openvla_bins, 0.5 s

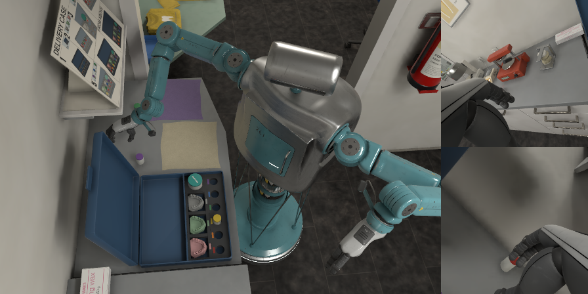R -401 -31 1623, -24 55 80, -96 -1 -28, 48, tips 15 15 125, 21 78 126, 4 78 126. L 326 279 1065, -4 54 84, 71 -58 40, 96, tips 15 12 123, 21 -106 124, 4 -106 125. Base. Camera 1454, 4 -54 -84

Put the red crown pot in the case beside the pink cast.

68 129 141 128 143 130 128 128 128 128 128 128 128 128 128 128 128 128 128 128 128 128 255 128 128 128 128 128 128 128 128 128 128 128 128
